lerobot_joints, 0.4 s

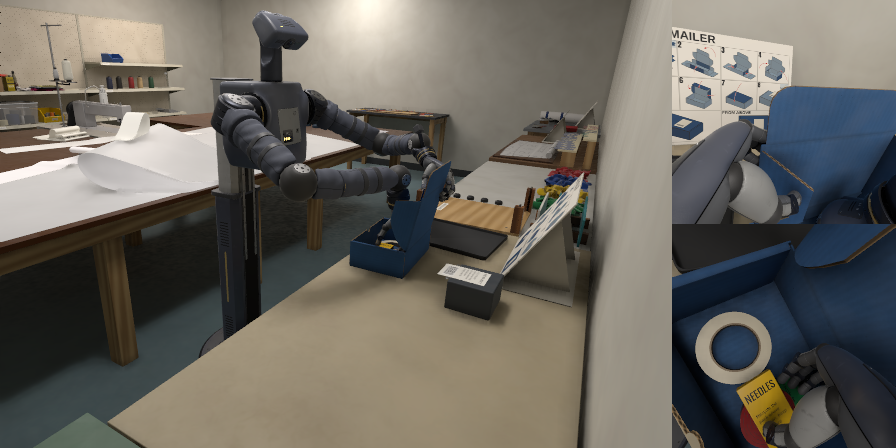R joints 64 23 -79 84 63 -84 36, 505 -68 842, -48 -21 -85, 78 34 -52, 47, tips 15 16 124, 21 77 126, 4 79 125, -12 78 121, -28 80 109. L joints 55 40 -58 100 60 -44 67, 599 44 1003, -1 -74 -67, -100 2 -1, 35, tips 14 -23 124, 21 -74 125, 4 -72 125, -13 -69 122, -28 -71 109. Torso joints 709. Base. Camera 890 -1236 1347, -41 85 -34, 90 44 3
{"right_j1.pos": 64.2, "right_j2.pos": 22.7, "right_j3.pos": -78.6, "right_j4.pos": 84.3, "right_j5.pos": 63.1, "right_j6.pos": -84.2, "right_j7.pos": 36.3, "right_grip.pos": 49, "right_thumb_x.pos": 15.0, "right_thumb_y.pos": 16.0, "right_thumb_z.pos": 124.4, "right_index_x.pos": 21.2, "right_index_y.pos": 77.1, "right_index_z.pos": 125.5, "right_middle_x.pos": 4.3, "right_middle_y.pos": 79.1, "right_middle_z.pos": 125.2, "right_ring_x.pos": -12.2, "right_ring_y.pos": 77.9, "right_ring_z.pos": 121.5, "right_little_x.pos": -27.6, "right_little_y.pos": 80.2, "right_little_z.pos": 109.3, "left_j1.pos": 54.7, "left_j2.pos": 40.0, "left_j3.pos": -57.6, "left_j4.pos": 100.4, "left_j5.pos": 59.9, "left_j6.pos": -43.9, "left_j7.pos": 67.4, "left_grip.pos": 36, "left_thumb_x.pos": 13.5, "left_thumb_y.pos": -23.3, "left_thumb_z.pos": 123.9, "left_index_x.pos": 21.0, "left_index_y.pos": -74.5, "left_index_z.pos": 125.4, "left_middle_x.pos": 4.0, "left_middle_y.pos": -71.6, "left_middle_z.pos": 125.3, "left_ring_x.pos": -12.7, "left_ring_y.pos": -69.2, "left_ring_z.pos": 121.9, "left_little_x.pos": -27.7, "left_little_y.pos": -70.9, "left_little_z.pos": 109.3, "t1.pos": 708.8, "forward.pos": 0.0, "left.pos": 0.0, "turn_left.pos": 0.0}

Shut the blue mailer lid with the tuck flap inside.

{"right_j1.pos": 63.6, "right_j2.pos": 22.0, "right_j3.pos": -79.0, "right_j4.pos": 82.3, "right_j5.pos": 63.6, "right_j6.pos": -83.9, "right_j7.pos": 35.2, "right_grip.pos": 68, "right_thumb_x.pos": 14.9, "right_thumb_y.pos": 15.2, "right_thumb_z.pos": 124.6, "right_index_x.pos": 23.3, "right_index_y.pos": 101.3, "right_index_z.pos": 123.5, "right_middle_x.pos": 3.2, "right_middle_y.pos": 89.0, "right_middle_z.pos": 127.3, "right_ring_x.pos": -13.0, "right_ring_y.pos": 78.7, "right_ring_z.pos": 121.8, "right_little_x.pos": -27.6, "right_little_y.pos": 80.3, "right_little_z.pos": 109.4, "left_j1.pos": 55.3, "left_j2.pos": 39.2, "left_j3.pos": -58.3, "left_j4.pos": 99.6, "left_j5.pos": 59.6, "left_j6.pos": -43.8, "left_j7.pos": 67.9, "left_grip.pos": 15, "left_thumb_x.pos": 15.6, "left_thumb_y.pos": -30.9, "left_thumb_z.pos": 122.6, "left_index_x.pos": 21.0, "left_index_y.pos": -69.3, "left_index_z.pos": 124.2, "left_middle_x.pos": 4.0, "left_middle_y.pos": -67.6, "left_middle_z.pos": 124.3, "left_ring_x.pos": -12.7, "left_ring_y.pos": -66.0, "left_ring_z.pos": 120.9, "left_little_x.pos": -27.7, "left_little_y.pos": -68.9, "left_little_z.pos": 109.3, "t1.pos": 707.7, "forward.pos": 0.0, "left.pos": 0.0, "turn_left.pos": 0.0}
